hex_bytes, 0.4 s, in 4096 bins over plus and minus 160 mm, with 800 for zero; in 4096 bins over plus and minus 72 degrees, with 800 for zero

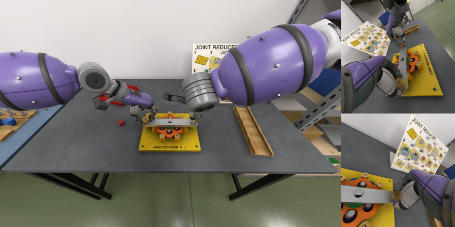R 95 339 306, -1 100 0, 44 0 90, 24, tips 15 27 124, 24 66 125, 6 66 125, -10 40 65. L -100 339 308, 0 100 0, -92 0 -40, 28, tips 15 -24 124, 24 -67 125, 6 -67 125, -10 -41 66. Base. Head 0 45. Camera 420, 0 71 71, 100 0 0

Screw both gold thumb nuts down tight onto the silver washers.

8038058047F5805AA1F1984797A6DF7DD70878D7F672778F8008017DD8007FF7FD7FC7F6A9DF2B85F5976787CE95A7627EE9457598008007CB800800800800800
